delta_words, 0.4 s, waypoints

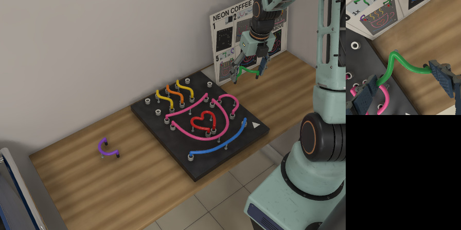R 269 805 917, -3 100 9, 95 0 31, 98. Base. Camera 1695, 0 75 67, 100 0 0

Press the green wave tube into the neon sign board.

R left 107 up 1 near 32 cw 27 close 6 B500500500
